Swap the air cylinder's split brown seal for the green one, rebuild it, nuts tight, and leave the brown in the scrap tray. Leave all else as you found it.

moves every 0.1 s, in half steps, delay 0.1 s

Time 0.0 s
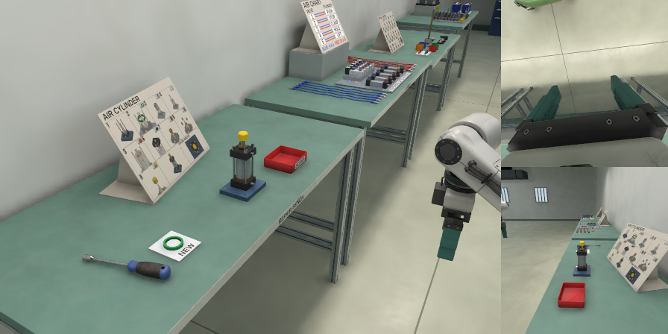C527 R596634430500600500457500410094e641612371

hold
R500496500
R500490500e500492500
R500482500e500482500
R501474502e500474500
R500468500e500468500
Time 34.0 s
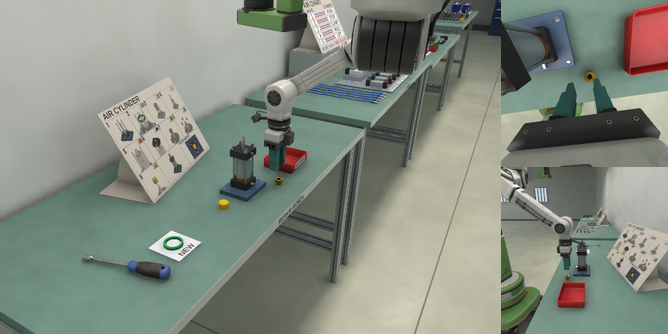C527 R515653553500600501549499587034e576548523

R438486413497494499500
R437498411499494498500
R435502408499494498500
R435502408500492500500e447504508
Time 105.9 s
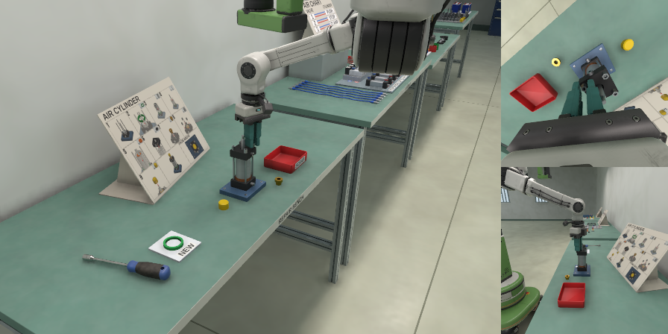C527 R497634549500600500413500450014e569544525

R502500499500606500500
R502500499500606500500
R500498500500606500500
R499500498500606500500
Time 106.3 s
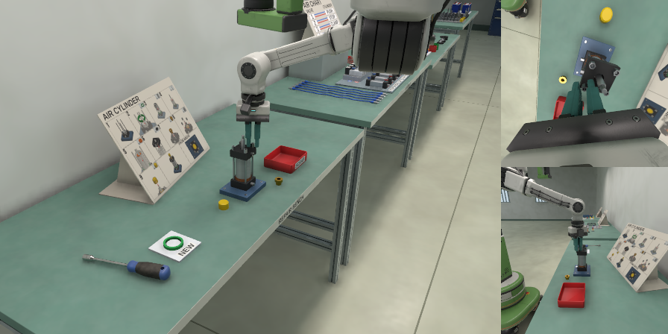C527 R497634549500600500401500514014e570545525

R499500498500606500500
R500500500500604500500
R500498500500604500500
R500498500500606500500
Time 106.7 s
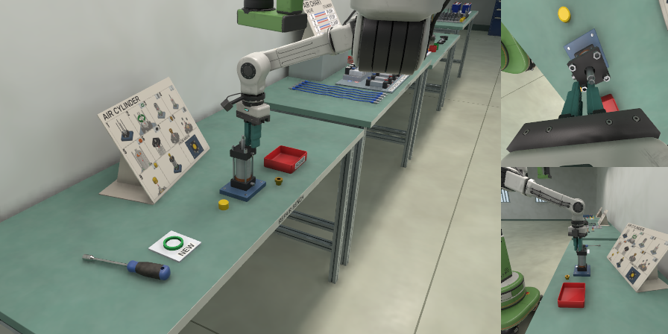C527 R497634549500600500438500579014e570545525

R500500500500606500500
R500500500500606500500e504508498
R500500500500606500500
R500500500500606500500
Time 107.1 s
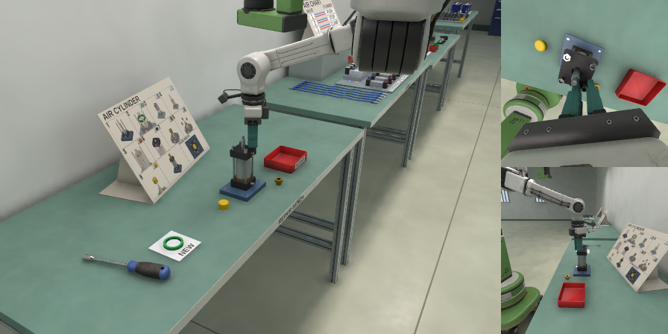C527 R497634549500600499519501598014e570546525

R500498500502606499500
R500498500502606499500
R500498500500604500500
R500500500500604500500
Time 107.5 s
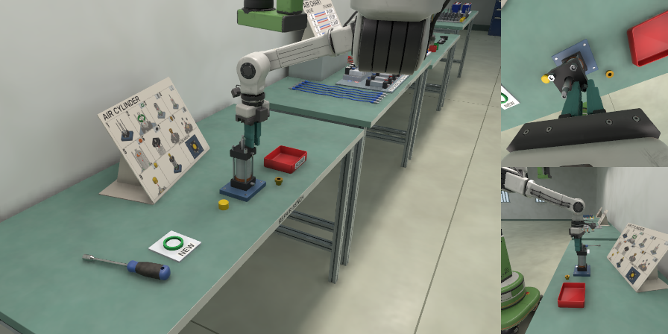C527 R497634549500600500582500558014e570547525

R502500499500606500486
R499498498500606500500
R500498500500598500500e504510498
R500500500500564500500
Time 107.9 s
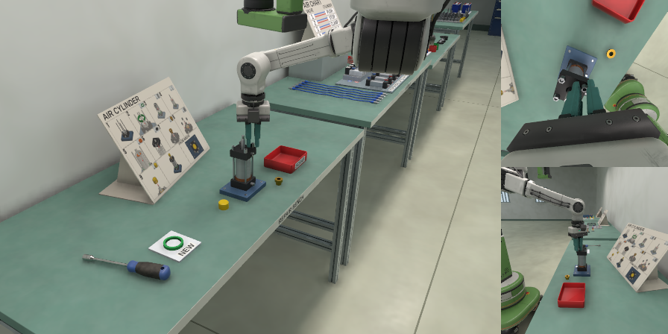C527 R497634549500600500600500495011e570547525

hold
hold
hold
hold
hold
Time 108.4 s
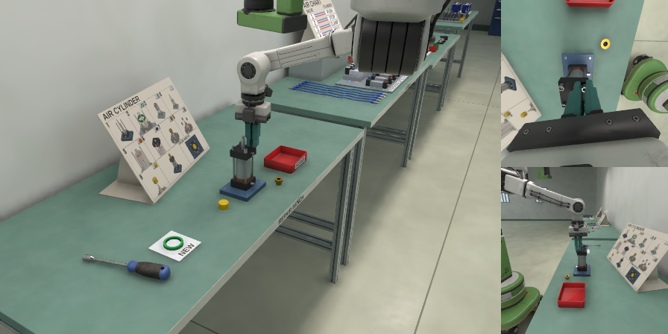C527 R497634549500600500595500468009e571548525

R499500498500458500500
R499498498500416500500
R499498498500396500500
R499498498500394500500
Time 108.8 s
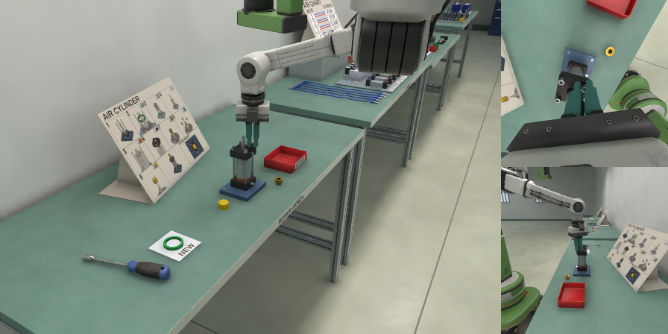C527 R497634549500600500599500515009e570547525

R500498500500394500500
R500498500500394500500
R500498500500394500500
R500496500500394500500
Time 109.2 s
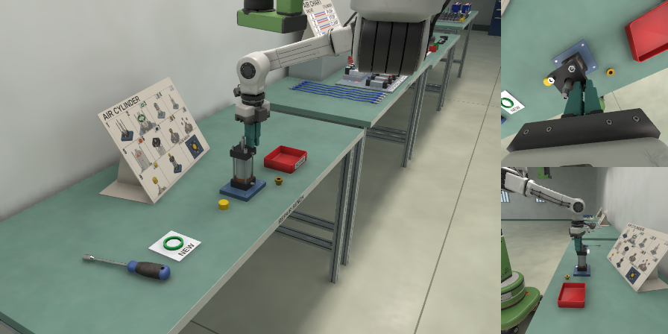C527 R497634549500600500568500573009e570547525

R502496499500394500500
R502496499500394500500
R502496499500394500500
R500496500500394500500
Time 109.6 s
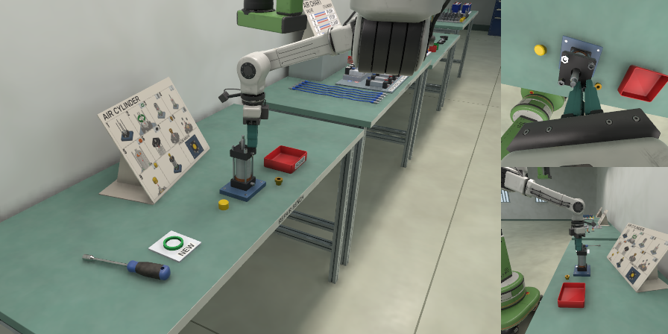C527 R497634549500600500499500600009e570546525

R500496500500394500500
R500496500500394500500
R501494502500394500500
R501494502500394500500
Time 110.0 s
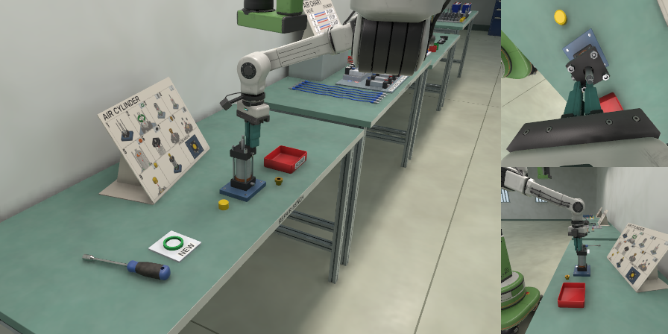C527 R497634549500600500430500571009e570545525

R501494502502394499500
R501494502502394499500
R501494502502394499500
R501494502500402500500
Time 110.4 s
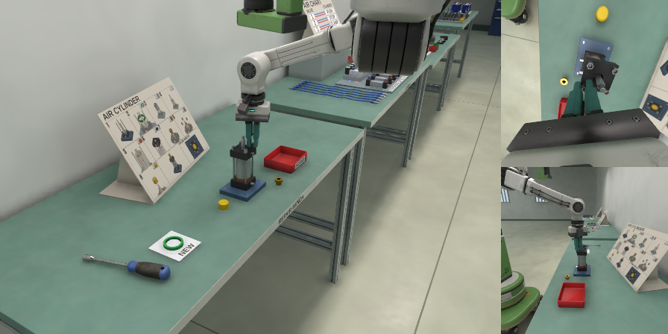C527 R497634549500600500400500503009e570544525

R500494500500436500500
hold
R500500500
hold
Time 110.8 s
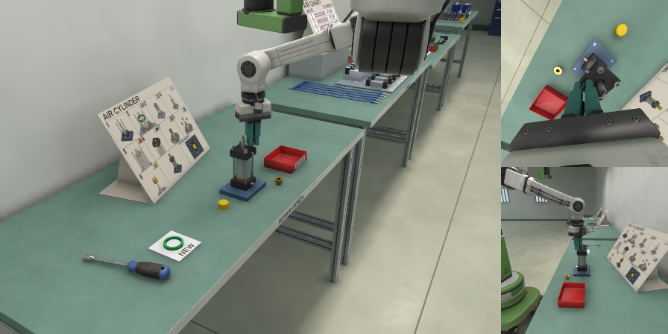C527 R497633549500600500406500466009e570544525

hold
R500482500e506496499
R500460500
R501430497500502500500
R501418493500510500500
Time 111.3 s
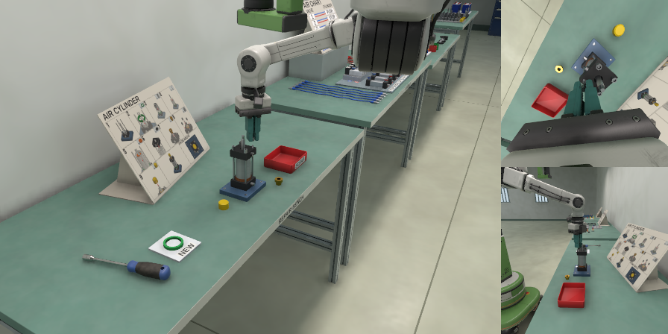C527 R497628549500600500406500466009e571542525

R501440481500534500500
R505482470500558500500
R503528460500576500500
R505558454500586500500
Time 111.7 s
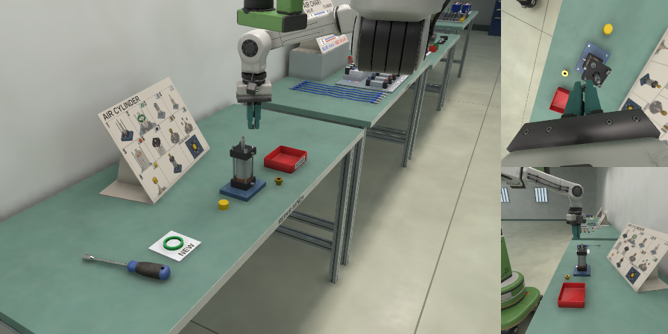C527 R497619545500600500400500495009e573535525

R505574450500590500500
R505576450498592501500
R505578450498592501500
R506578452500592500500e502558492
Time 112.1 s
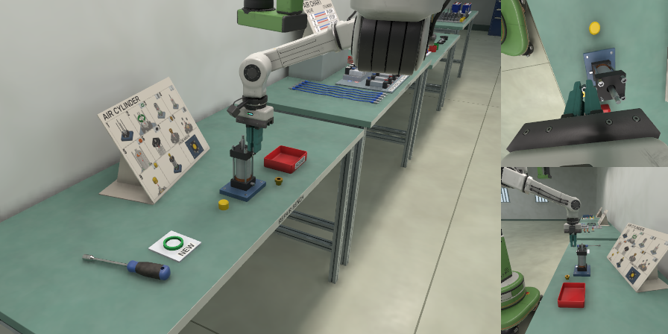C527 R499636533500600500422500563009e573544524

R505576450500592500500
R506578452500592500500
R507580453500590500500
R505582454500584500500
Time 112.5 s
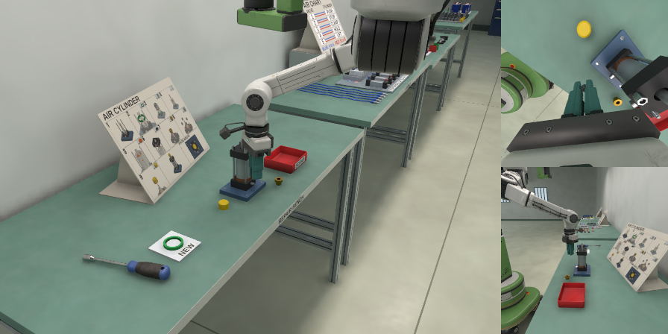C527 R500651524500600499469501595009e574554523

R503580467503564501500
R502578478502542499500e496562480
R502558490500520500500
R501538497
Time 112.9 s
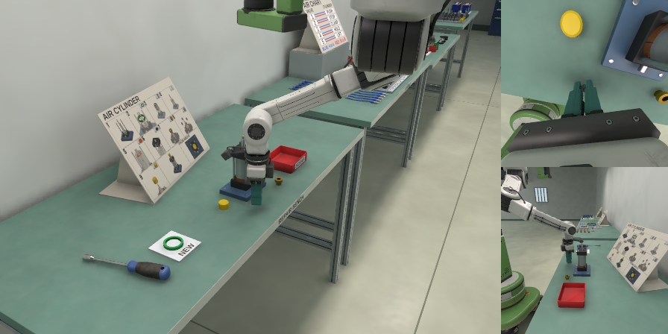C527 R500668518500600500510500600009e573567519

R500516500
hold
hold
R502502499500500500510
R502502499500500500509
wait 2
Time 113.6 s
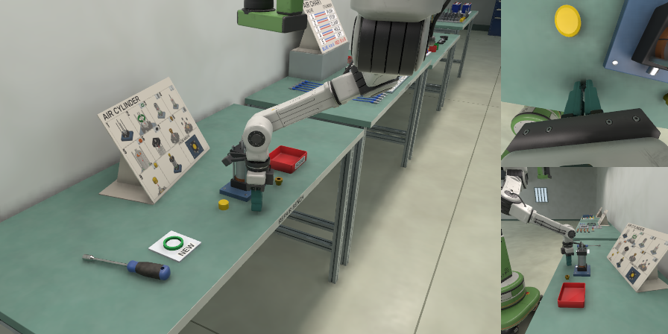C527 R500671518500600500511500599009e572571517

hold
hold
hold
hold
R500476500
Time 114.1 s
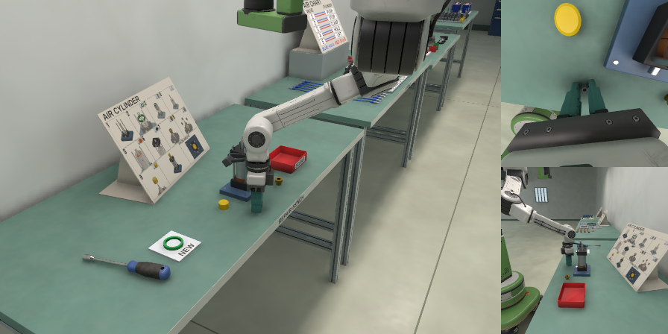C527 R500671518500600500511500599018e572571517

R498452501500502500500
R495422507500516500500
R490406512500534500497
R484402522500558500500
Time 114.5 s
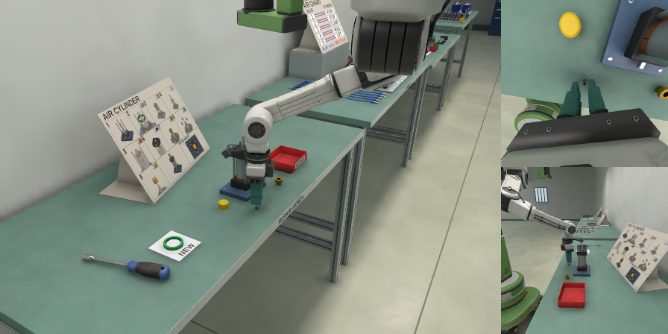C527 R500662518500600500515500599018e574566519

R481412528500578500500
R479426534500588500500e497488504
R478438535500588500500
R478444535500588500500
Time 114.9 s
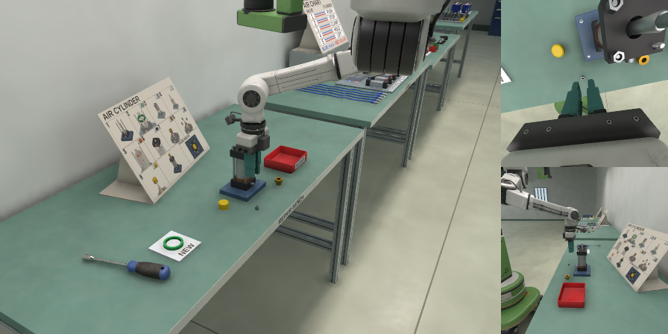C527 R496642525500600500568500574015e575559521

R478446535500590500500
R478448535500590500500
R478448535500590500500
R478446535500590500500
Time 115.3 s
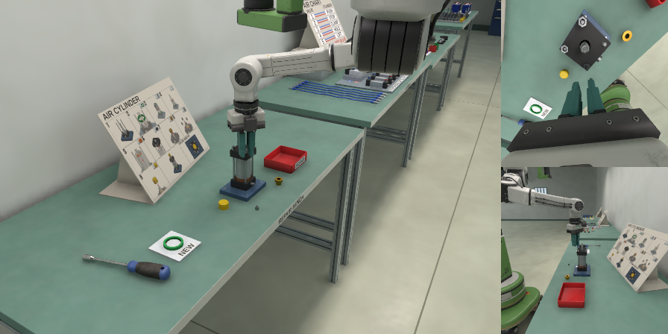C527 R492632531500600500597500526015e572558522

R478446535500590500500
R478448535500588500500
R478454532500588500500
R478470532500588500500
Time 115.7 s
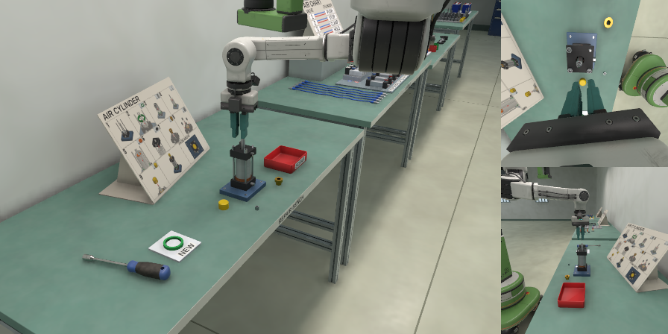C527 R487621539500600500593500463015e568554524

R480490531500582500500
R485526524500558500500
R491556514502534499500e486538491
R497570504
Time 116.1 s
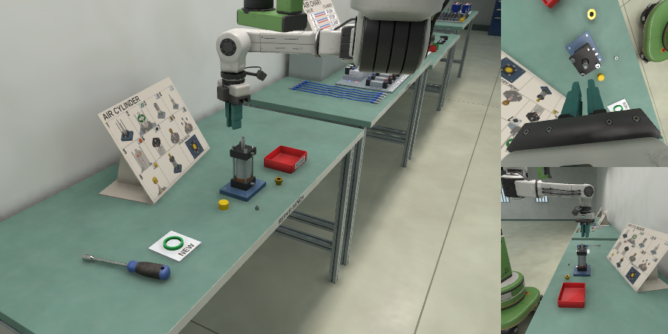C527 R483619545500600499559499419015e563554524

R498564501501504502500
R500550500
R500538500500500500485
R502520499
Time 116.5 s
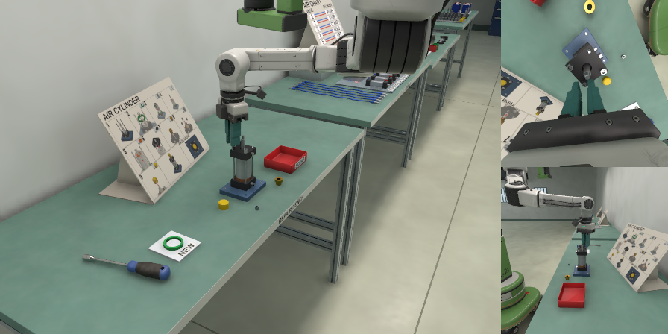C527 R482632545500600500554500416015e561562522

hold
hold
hold
hold
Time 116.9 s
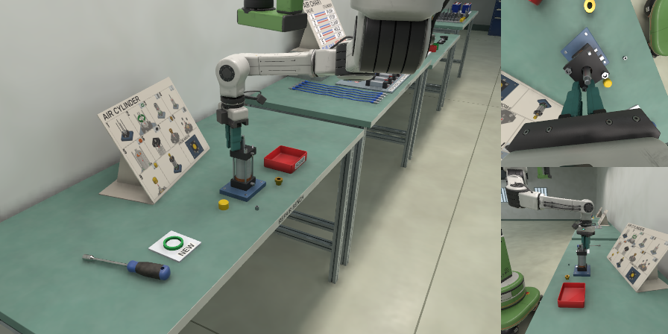C527 R482635545500600500554500416010e561563522

hold
hold
R498498501500454500500
R498498501500408500500
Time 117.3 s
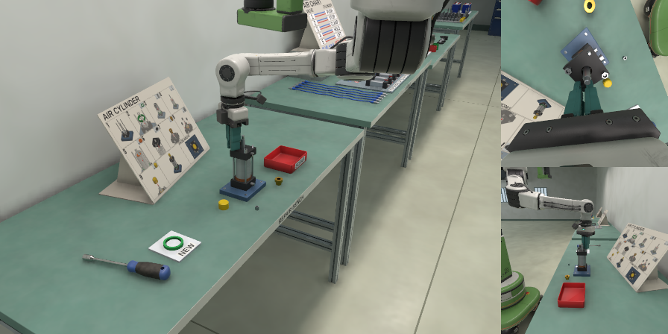C527 R482635545500600500556500417009e561563522

R498498501500388500500
R500498500501386502500
R500498500501386502500
R500498500500386500500
